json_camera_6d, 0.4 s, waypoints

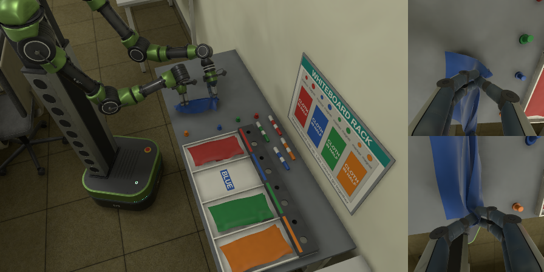R -106 -176 1597, 10 69 72, 29 67 -69, 0, tips 0 -5 142, 12 7 144, -12 7 144. L 51 -219 1621, 13 68 72, 29 67 -69, 0, tips 0 5 145, 12 -3 147, -12 -4 147. Base. Camera 1227, -6 -62 -78
{"right": {"position": [-0.106, -0.176, 1.597], "rotation": [0.953, -0.275, 0.129, 0.286, 0.668, -0.687], "gripper": 0.000, "thumb": [0.000, -0.005, 0.142], "index": [0.012, 0.007, 0.144], "middle": [-0.012, 0.007, 0.144]}, "left": {"position": [0.051, -0.219, 1.621], "rotation": [0.949, -0.293, 0.113, 0.288, 0.669, -0.685], "gripper": 0.000, "thumb": [0.000, 0.005, 0.145], "index": [0.012, -0.003, 0.147], "middle": [-0.012, -0.004, 0.147]}, "base": [0.000, 0.000, 0.000]}

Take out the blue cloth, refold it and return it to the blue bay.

{"right": {"position": [-0.105, -0.168, 1.609], "rotation": [0.953, -0.267, 0.141, 0.280, 0.604, -0.746], "gripper": 0.000, "thumb": [0.000, 0.014, 0.131], "index": [0.012, -0.009, 0.136], "middle": [-0.012, -0.009, 0.137]}, "left": {"position": [0.052, -0.211, 1.632], "rotation": [0.950, -0.284, 0.129, 0.282, 0.602, -0.748], "gripper": 0.000, "thumb": [0.000, -0.022, 0.127], "index": [0.012, 0.020, 0.134], "middle": [-0.012, 0.017, 0.135]}, "base": [0.000, 0.000, 0.000]}
